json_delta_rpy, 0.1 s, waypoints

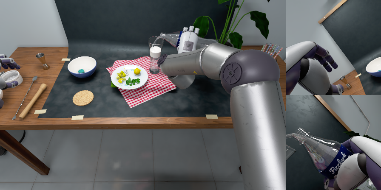R 784 -128 221, 85 -15 -50, 48 -16 86, 37, tips 18 28 135, 26 84 137, 5 78 137, -15 83 133. L 508 509 229, 66 7 -75, -74 -7 -67, 42, tips 16 -23 137, 25 -80 138, 5 -81 138, -15 -81 134. Camera 74 13 635, 67 5 -74, 7 -100 -1

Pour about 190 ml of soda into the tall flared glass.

{"right": {"position": {"x": -0.6, "y": 0.0, "z": 0.8}, "rotation": {"roll": -0.1, "pitch": 0.4, "yaw": 0.0}, "grip": 0.21, "thumb": {"thumb_x": 1.7, "thumb_y": 31.8, "thumb_z": -10.0}, "index": {"index_x": -2.0, "index_y": -20.6, "index_z": -3.5}, "middle": {"middle_x": 0.0, "middle_y": -7.5, "middle_z": -2.2}, "ring": {"ring_x": -0.1, "ring_y": -3.5, "ring_z": -0.5}}, "left": {"position": {"x": 0.0, "y": -0.5, "z": 0.2}, "rotation": {"roll": 0.0, "pitch": 0.3, "yaw": -0.4}, "grip": 0.40, "thumb": {"thumb_x": 0.1, "thumb_y": 0.1, "thumb_z": 0.0}, "index": {"index_x": 0.0, "index_y": 0.9, "index_z": 0.0}, "middle": {"middle_x": 0.0, "middle_y": -0.2, "middle_z": 0.0}, "ring": {"ring_x": -0.2, "ring_y": 0.0, "ring_z": 0.0}}}
